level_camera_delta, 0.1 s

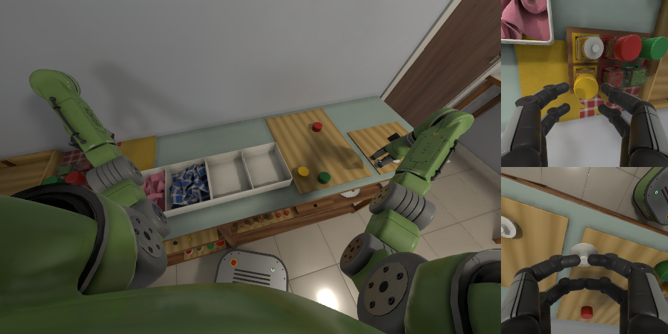R 535 586 409, -13 98 18, -82 0 -57, 8, tips 18 -12 130, 18 12 130, -18 6 127, -18 -6 128. L -595 511 416, -25 97 -7, -93 -26 -25, 45, tips 19 31 147, 18 -30 147, -18 -31 147, -18 31 147. Base. Head 9 57. Camera 664, 0 84 54, 100 0 0

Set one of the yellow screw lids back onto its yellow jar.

R500500500500500500492t500507496i500488493m500494497r500506496 L493516497503500498499t500500500i500500500m500500500r500500500 B500500500 E501500
